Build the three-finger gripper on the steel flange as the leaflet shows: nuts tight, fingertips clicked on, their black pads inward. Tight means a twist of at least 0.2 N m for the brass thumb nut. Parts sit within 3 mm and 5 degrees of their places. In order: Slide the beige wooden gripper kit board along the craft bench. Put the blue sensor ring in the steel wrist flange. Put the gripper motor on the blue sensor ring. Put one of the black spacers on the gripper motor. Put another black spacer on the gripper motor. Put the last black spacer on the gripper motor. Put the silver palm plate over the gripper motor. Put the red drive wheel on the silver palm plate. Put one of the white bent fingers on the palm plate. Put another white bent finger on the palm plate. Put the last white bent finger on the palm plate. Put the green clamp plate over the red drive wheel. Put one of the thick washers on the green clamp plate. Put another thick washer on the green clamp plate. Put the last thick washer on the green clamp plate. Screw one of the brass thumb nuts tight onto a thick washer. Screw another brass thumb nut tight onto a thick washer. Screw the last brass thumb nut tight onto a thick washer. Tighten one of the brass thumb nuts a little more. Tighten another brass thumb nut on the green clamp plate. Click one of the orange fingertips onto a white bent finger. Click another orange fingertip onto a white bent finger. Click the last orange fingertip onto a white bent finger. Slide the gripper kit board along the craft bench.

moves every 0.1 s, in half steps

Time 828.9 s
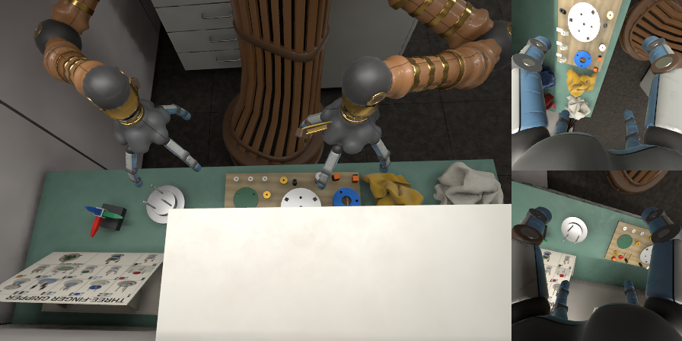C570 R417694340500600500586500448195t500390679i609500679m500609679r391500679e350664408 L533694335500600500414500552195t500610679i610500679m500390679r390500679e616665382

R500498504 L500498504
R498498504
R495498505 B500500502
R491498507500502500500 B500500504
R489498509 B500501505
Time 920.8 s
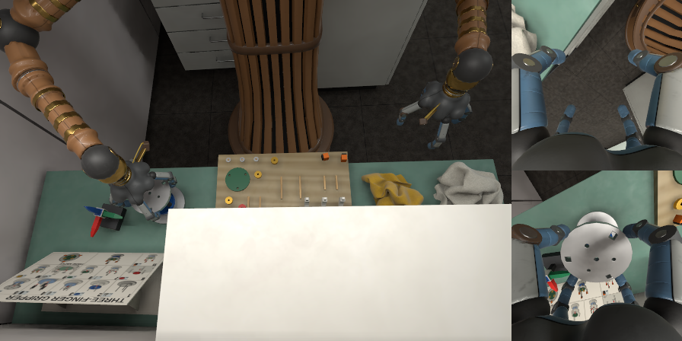C570 R390742322501600501539500408127t500424679i575499679m500571679r428499679e329651405 L613752380500600500400500502150t500585679i585500679m500416679r416500679e631688483

R502496502
hold
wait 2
R502500500
R502504500498500502500
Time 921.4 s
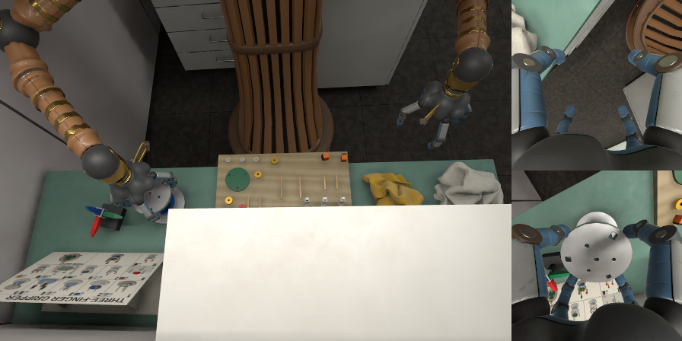C570 R390742322500600501539500408127t500424679i575500679m500571679r428499679e329651404 L613752380500600500400500502150t500585679i585500679m500416679r416500679e631688483

R500504500
R500504502
R501508504
R501510504
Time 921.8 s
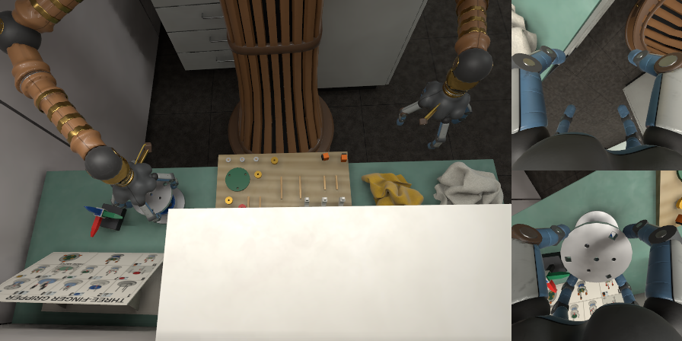C570 R390744322500600500539500408127t500424679i575500679m500571679r428499679e330652404 L613752380500600500400500502150t500585679i585500679m500416679r416500679e631688483

R500504502
hold
hold
R500510502
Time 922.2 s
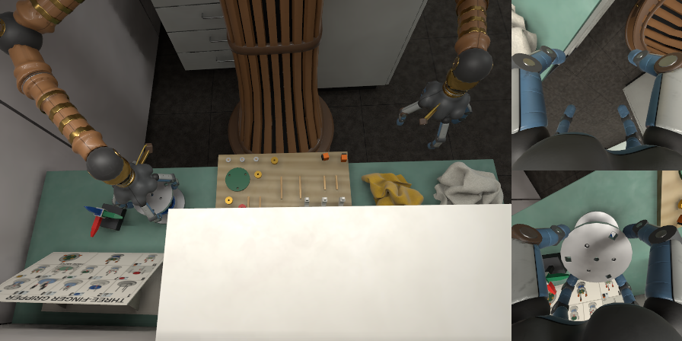C570 R390745322500600500539500408127t500424679i575500679m500571679r428499679e330653404 L613752380500600500400500502150t500585679i585500679m500416679r416500679e631688483

R500528502
R500534502e509516493
R502530502e507512495
R502522502e506512497
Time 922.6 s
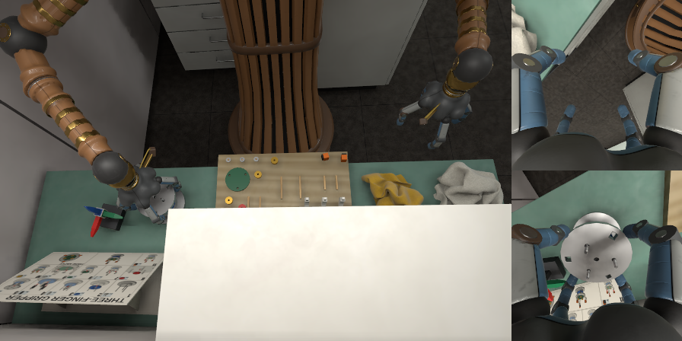C570 R390753322500600500539500408127t500424679i575500679m500571679r428499679e331656404 L613752380500600500400500502150t500585679i585500679m500416679r416500679e631688483

R500512502e504510499
R500502502e502504498
Re500500498
hold
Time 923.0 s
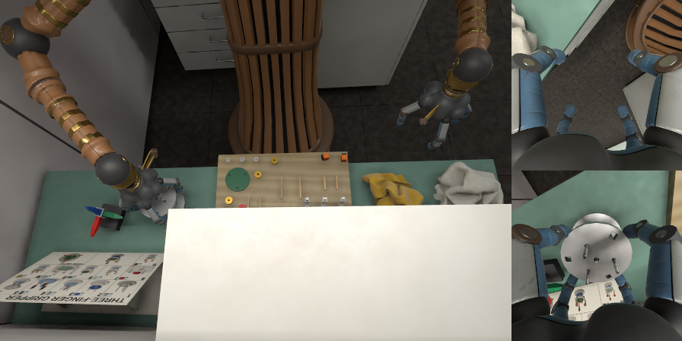C570 R390755322500600500539500408127t500424679i575500679m499571679r428499679e332658404 L613753380500600500400500502150t500585679i585500679m500416679r416500679e631688483

hold
R500498502t500515499i472501496m501475496r527501496
Rt500505500i490500500m500491500r509500500
Rt500499500i501500500m500501500r499500500
Rt500499500i501500500m500501500r499500500
Rt500498500i501500500m500501500r499500500
Rt500498500i502500500m500502500r498500500
Rt500495500i505500500m500507500r493500500
Rt500495500i507500500m500509500r491501500
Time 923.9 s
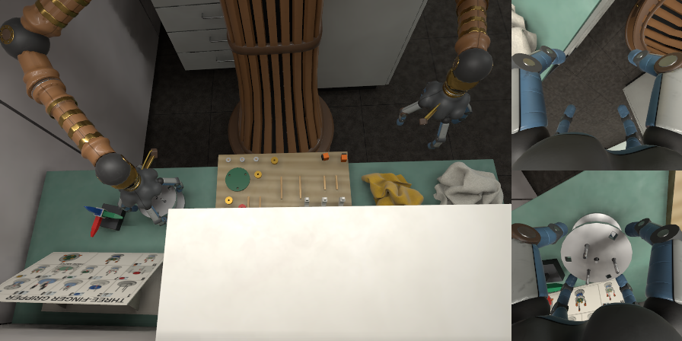C570 R390755321500600500539500408140t500419679i580500679m500578679r421499679e332658404 L613753380500600500400500502150t500585679i585500679m500416679r416500679e631688483

Rt500497500i504500500r494501500
hold
R500496502m500501500
R500472502
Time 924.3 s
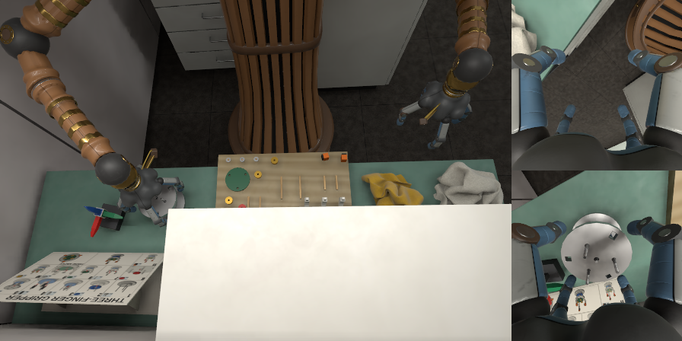C570 R390754322500600500539500408146t500417679i583500679m500583679r418500679e332658404 L613753380500600500400500502150t500585679i585500679m500416679r416500679e631688483

R500446502
R500432502e491464495
R501440504e490466497
R500486502e498492498
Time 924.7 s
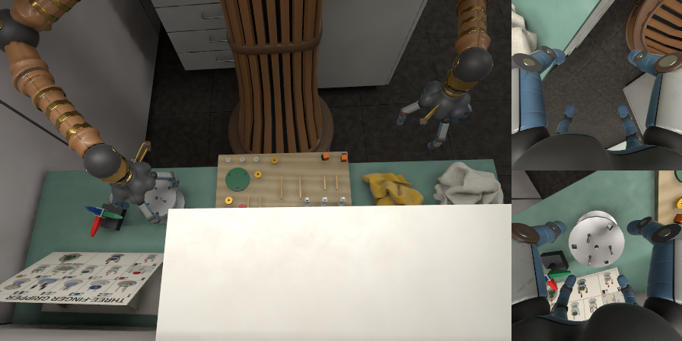C570 R390742322500600499539499408146t500417679i583500679m500583679r417500679e329651404 L613752380500600500400500502150t500585679i585500679m500416679r416500679e631688483

R500536502e509520495
R500538500
hold
hold
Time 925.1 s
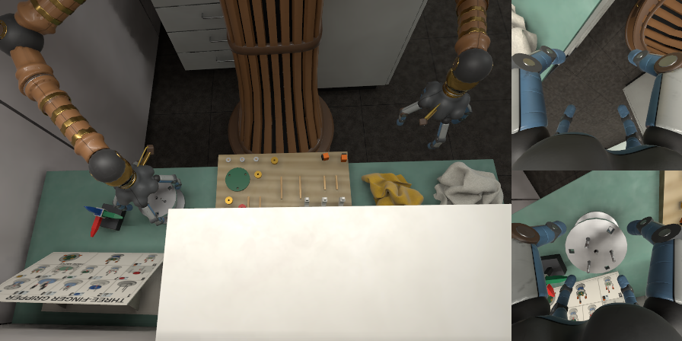C570 R390748321500600500539500408146t500417679i583500679m500583679r417500679e330654404 L613753380500600500400500502150t500585679i585500679m500416679r416500679e631688483

hold
Rr499500500
Rt500496501i509500500m500504501r490500500
Rt500489502i525500498m500513501r475500497
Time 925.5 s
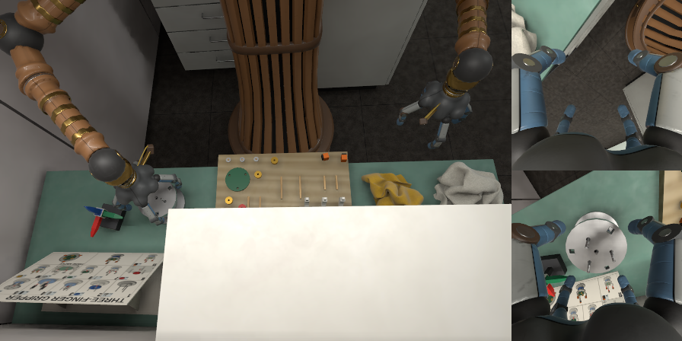C570 R390747322500600500539500408149t500416679i585500679m500584679r415500679e330654404 L613752380500600500400500502150t500585679i585500679m500416679r416500679e631688483

Rt500479501i547500489m500521501r450500486
Rt500481500i546500483m500521499r452500482
Rt500487498i530500485
Rt500494499i514500490r488500492
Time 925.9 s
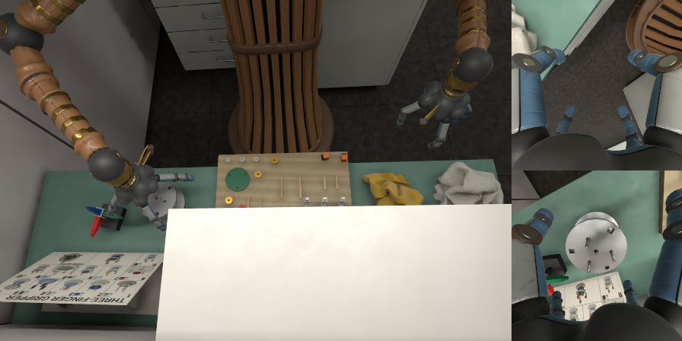C570 R390747321500600500539500408195t500392679i638500663m500609679r360500662e330654404 L613753380500600500400500502150t500585679i585500679m500416679r416500679e631688483

Rt500497499i508500494r493500494
Ri506500495
R502498502t500504500m500498500
R518488500500506500500t500510500m500492500
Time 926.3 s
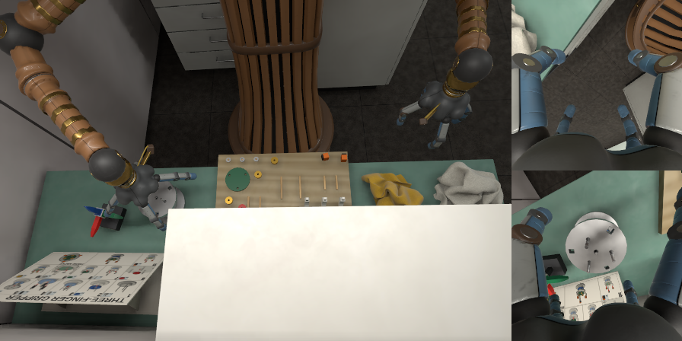C570 R390747322500600500539500408195t500393679i645500658m500607679r354500658e330654404 L613752380500600500400500502150t500585679i585500679m500416679r416500679e631688483

R536478499500510500500t500512500m500489500
R549478498500510500500t500510499m500490499
R555486499500508500500t500507499m500490499
R555492499500506500500t500505500m500489500e518504466
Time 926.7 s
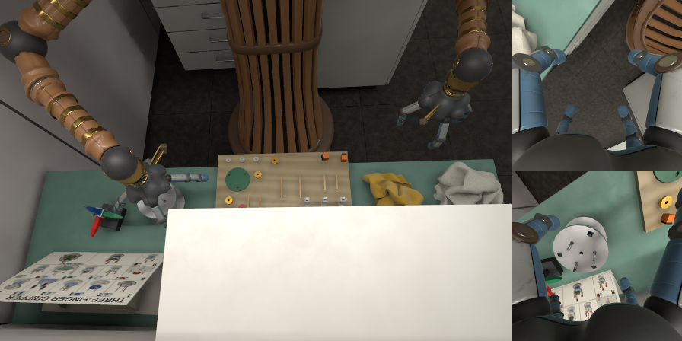C570 R401743321500600500532500405166t500407679i645500658m500593679r354500657e333655399 L613753380500600500400500502150t500585679i585500679m500416679r416500679e631688483

R555496499500504500500t500505500m500488500e521504464
R555496499500504498500t500506500m500488500e522510467
R555498499500504498500t500508500m500488500e524512467
R553500499500506500500t500508500m500488500
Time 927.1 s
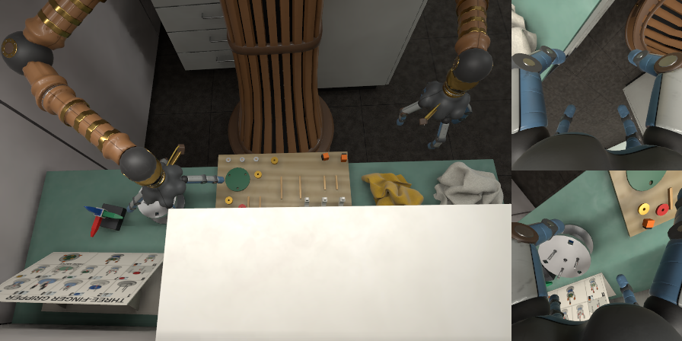C570 R412743320500600500529500404146t500413679i645500658m500580679r354500657e338656392 L613753380500600500400500502150t500585679i585500679m500416679r416500679e631688483

R553502497498506500500t500508500m500488500
R553506497498506500500t500508500m500488500
R553508499500506500500t500508500m500488500
R553510499500506500500t500508500m500488500
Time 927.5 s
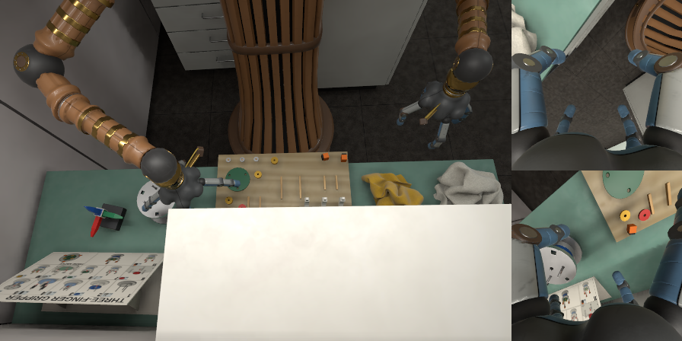C570 R425745319499600500523500403118t500425679i645500658m500563679r354500657e344660385 L613753380500600500400500502150t500585679i585500679m500416679r416500679e631688483

R551514498500508498500t500508500m500488500e532516470
R551518498500508498500t500511500m500488500e532516472
R549520498498506500500t500512500m500488499
R547522498498506500500t500512500m500488494
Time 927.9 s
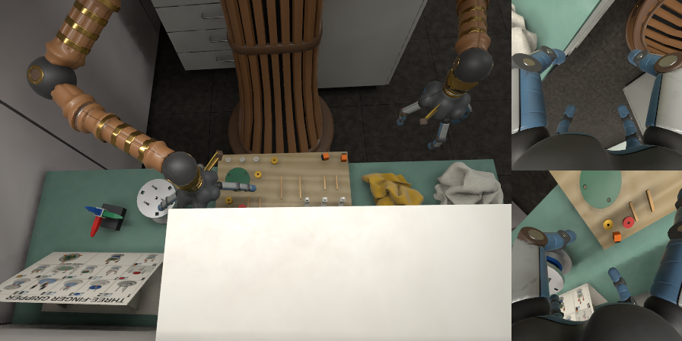C570 R437749318500600500518500402089t500439679i645500658m500548678r354500657e351664379 L613753380500600500400500502150t500585679i585500679m500416679r416500679e631688483

R544526500498506500500t500512500m500488490
R542528499498506500500t500512500m500489488
R542530499500506498500t500512497m500488490
R542532499500506498500t500512491m500496494e535520480
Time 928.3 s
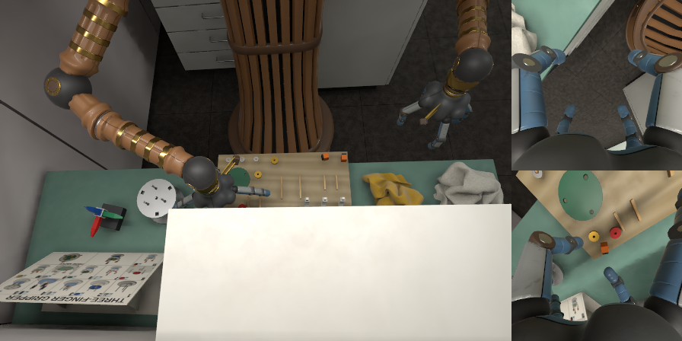C570 R447756317500600500513500401058t500455677i645500658m500533664r354500657e359670374 L613753380500600500400500502150t500585679i585500679m500416679r416500679e631688483

R540532499498508500500t500510489m500497497
R538534499498508500500t500511488m500497499
R538534499500506500500t500510495m500497499
R536530499500506500500t500505500i497500503m500491495r504500504
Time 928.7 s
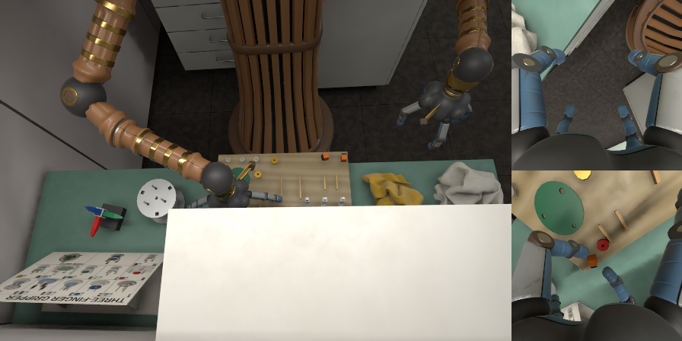C570 R456764316500600500507500400040t500469665i645500658m500529662r354500657e367675371 L613753380500600500400500502150t500585679i585500679m500416679r416500679e631688483

R532526500t500496502i501500500m500499500r500500501
R518516502498502498500t500499498
R504504502t500501497r499500499
Rt500504497
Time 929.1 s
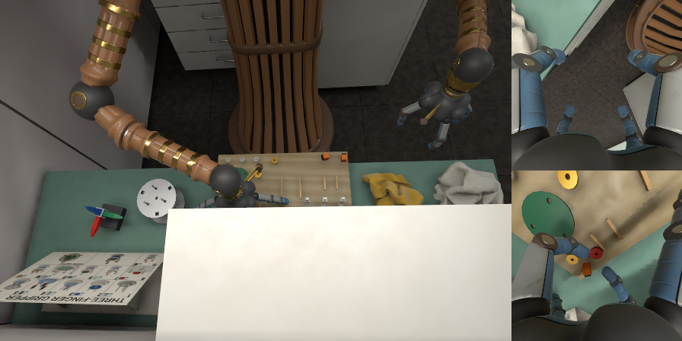C570 R459767316500600500505500400040t500469664i646500657m500528662r356500659e371678370 L613753380500600500400500502150t500585679i585500679m500416679r416500679e631688483

Rt500503499
Rr498500498
hold
Rr497500497
hold
R496498501
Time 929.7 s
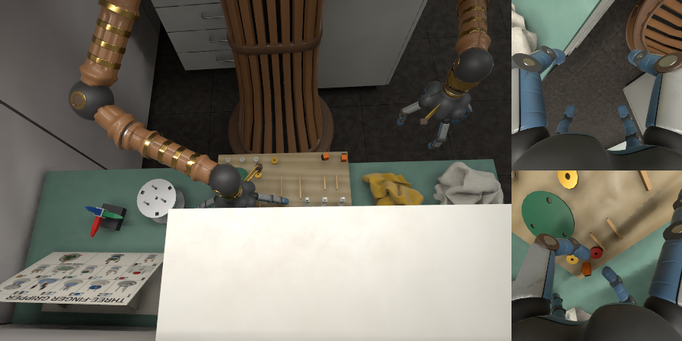C570 R459767316500600500506500400038t500471663i646500657m500529662r356500660e371678370 L613753380500600500400500502150t500585679i585500679m500416679r416500679e631688483

hold
hold
hold
R500514502
R498528502500500502500e510506497
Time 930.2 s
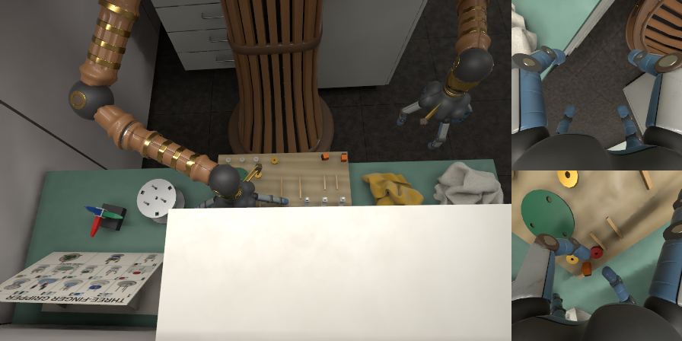C570 R459768316500600500506500400038t500471663i646500657m500529662r356500660e371679370 L613753380500600500400500502150t500585679i585500679m500416679r416500679e631688483

R498530504e510506497
R498524504e508508501
R498520502e506510503
R498518502e506508501
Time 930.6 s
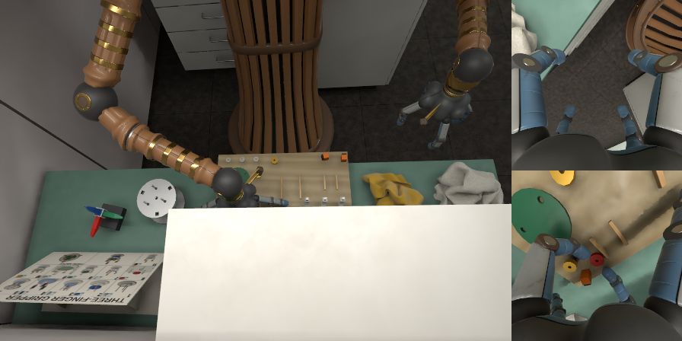C570 R459774316499600500505500400038t500471663i646500657m500529662r356500660e373680370 L613753380500600500400500502150t500585679i585500679m500416679r416500679e631688483

hold
R500502502
Rt500502500m500498500r498500498
Rt500508500m500492500
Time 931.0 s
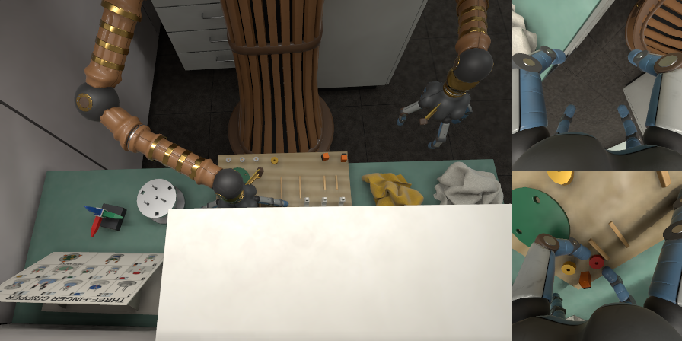C570 R459775316499600500506500400037t500472663i646500657m500528662r357500660e373681370 L613753380500600500400500502150t500585679i585500679m500416679r416500679e631688483

R498500502t500511500m500489500
Rt500501499i499500501m500498499r498500498
Rt500502498i495500504m500495497r501500501
Ri492500507r505500504
